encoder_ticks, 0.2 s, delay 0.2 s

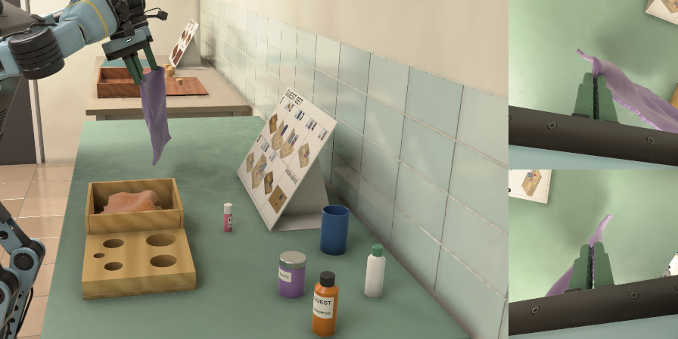R joints 123 23 -75 99 80 -101 119, 534 -73 1096, 34 1 -94, -67 -70 -25, 4. L joints 140 33 -96 104 -87 86 -93, 531 133 1099, 34 1 -94, 28 -95 9, 3. Torso joints 418. Base. Camera 904 -1647 1391, -3 94 -33, 100 4 2
3448,2309,1192,3172,2960,899,3399,4,3637,2426,958,3226,1057,3031,994,3,418,0,0,2048

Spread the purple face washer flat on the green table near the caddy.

3448,2309,1192,3172,2960,899,3400,7,3637,2426,958,3226,1057,3031,992,0,418,0,0,2048
